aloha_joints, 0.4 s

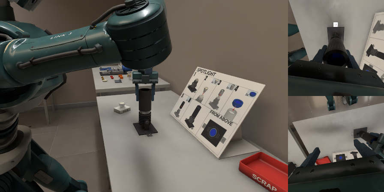R joints 102 36 -70 106 -72 112 -105, 394 -136 331, 0 0 -100, 0 100 0, 110. L joints 85 25 -83 90 -94 95 138, 483 78 153, 0 0 -100, 96 -29 0, 58. Torso joints 386. Base. Camera 209 -683 419, 32 90 -30, 94 -33 0
[1.482, 0.433, -1.451, 1.577, -1.649, 1.652, 2.410, 0.52, 1.776, 0.635, -1.230, 1.854, -1.263, 1.957, -1.831, 1.00, 0.386, 0.000, 0.000, 0.000]

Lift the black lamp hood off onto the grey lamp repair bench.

[1.491, 0.431, -1.439, 1.578, -1.641, 1.667, 2.578, 0.43, 1.776, 0.635, -1.230, 1.854, -1.263, 1.957, -1.831, 1.00, 0.386, 0.000, 0.000, 0.000]
